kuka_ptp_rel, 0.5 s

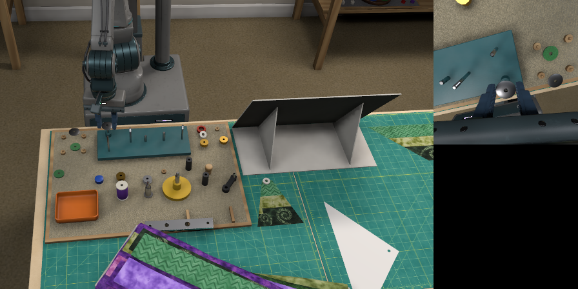R joints -11 -8 -20 136 -3 52 3, 341 -53 80, 0 0 -100, -17 -99 0, 32. Torso joints 460. Base. Camera 1443 -17 1223, -65 18 -74, 16 98 9

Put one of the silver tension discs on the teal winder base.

PTP_REL {A1 0.03, A2 0.31, A3 -0.06, A4 0.47, A5 0.09, A6 -0.76, A7 -0.12}
GRIP(29.8)
